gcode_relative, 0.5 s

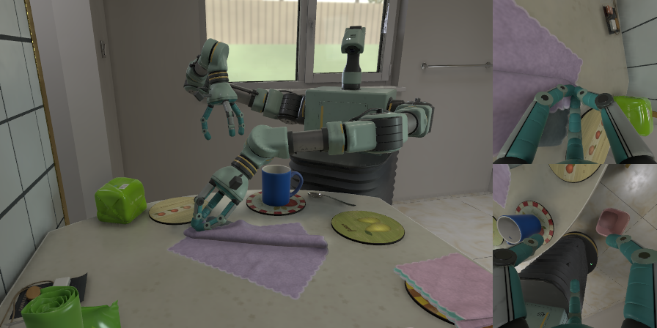R 410 -261 170, 10 23 -97, -63 -74 -24, 105, tips 0 -61 147, 53 30 146, -52 30 147. L 714 -129 32, 67 -32 -67, 60 -29 74, 0, tips 0 4 148, 8 -3 148, -7 -4 148. Camera 1248 339 393, -81 -51 -30, -53 85 -1

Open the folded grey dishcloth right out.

T2 G91 G1 X0.0 Y0.0 Z0.0 A0.0 B0.0 C0.0 S33.1
T2 M100 (thumb) 0.0 31.2 5.6
T2 M100 (index) 29.0 -16.6 7.5
T2 M100 (middle) -30.1 -17.6 7.5
